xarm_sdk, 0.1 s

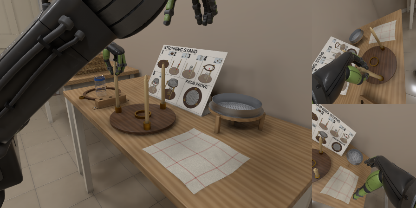R 518 -171 395, 0 0 -100, 100 0 0, 96, tips 15 -12 123, 21 106 124, 4 106 125, -13 107 122, -28 104 102. L 478 198 200, 0 -2 -100, -65 76 -2, 8, tips 15 -34 124, 24 -57 125, 6 -58 125, -10 -43 56, -22 -42 51. Base. Camera 133 -587 395, 53 76 -38, 82 -58 -1
right.set_servo_cartesian([518.3, -170.7, 394.9, -179.9, 0.1, 90.0])
right.set_gripper_position(850)
right.move_thumb(14.9, -11.9, 123.1)
right.move_index(21.1, 105.6, 124.2)
right.move_middle(3.9, 106.2, 125.3)
right.move_ring(-12.6, 106.7, 121.6)
right.move_little(-28.2, 104.4, 102.2)
left.set_servo_cartesian([477.7, 197.6, 199.9, -179.0, -0.5, -139.8])
left.set_gripper_position(69)
left.move_thumb(15.2, -34.5, 124.2)
left.move_index(24.1, -56.9, 125.0)
left.move_middle(6.2, -57.7, 125.3)
left.move_ring(-9.9, -43.3, 55.7)
left.move_little(-22.2, -41.7, 50.7)
base.move(0.0, 0.0, 0.0)

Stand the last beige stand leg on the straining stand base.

right.set_servo_cartesian([518.1, -170.5, 395.0, -180.0, 0.1, 90.0])
left.set_servo_cartesian([478.7, 198.1, 195.7, -178.9, -0.5, -139.8])
left.set_gripper_position(0)
left.move_thumb(16.0, -43.4, 121.1)
left.move_index(23.4, -53.9, 124.0)
left.move_middle(5.9, -52.4, 122.3)
left.move_ring(-10.1, -42.7, 56.1)
left.move_little(-21.9, -41.7, 50.6)
